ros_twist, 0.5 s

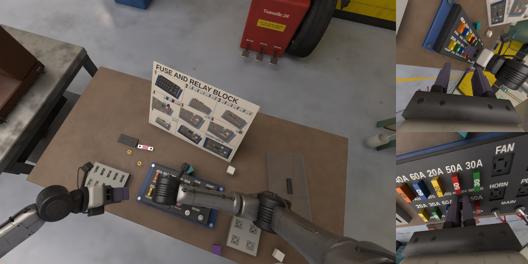R 268 72 913, -1 0 -100, -50 -87 0, 8. L 293 228 1019, 0 -70 -71, 0 -71 70, 45. Base. Head -11 69. Camera 215 -11 1660, 36 -7 -93, -20 -98 0

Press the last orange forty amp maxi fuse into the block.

right_twist: {linear: {x: 0.001, y: 0.000, z: 0.001}, angular: {x: 0.00, y: 0.00, z: 0.00}}
right_gripper: {position: 0.000}
left_twist: {linear: {x: 0.000, y: 0.000, z: 0.000}, angular: {x: 0.00, y: 0.00, z: 0.00}}
left_gripper: {position: 0.045}
cmd_vel: {linear: {x: 0.000, y: 0.000}, angular: {z: 0.000}}
head: {pan: 0.00, tilt: 0.00}
